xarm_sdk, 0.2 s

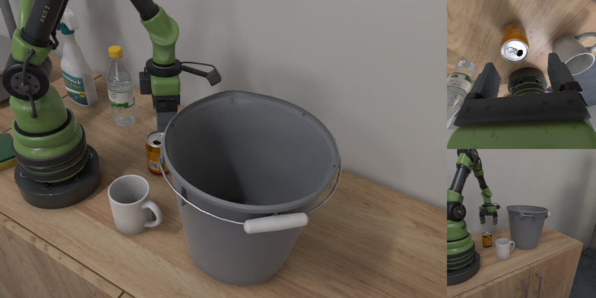R 239 -18 166, -5 -6 -100, -4 -100 6, 78. Camera 165 -679 651, 23 72 -66, 96 -26 6
arm.set_servo_cartesian([239.2, -17.9, 165.5, 176.6, 2.8, -2.3])
arm.set_gripper_position(709)

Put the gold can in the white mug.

arm.set_servo_cartesian([227.3, -6.9, 129.5, 179.5, 5.6, -6.6])
